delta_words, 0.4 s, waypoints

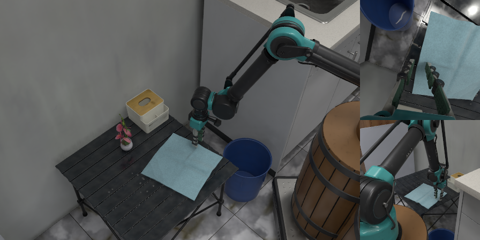R 78 1428 1115, -2 100 -5, -53 -5 -85, 32. Camera 1897, 0 76 65, 100 0 0

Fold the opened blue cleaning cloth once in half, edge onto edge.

R left 4 down 17 near 3 tipaway 0 close 16
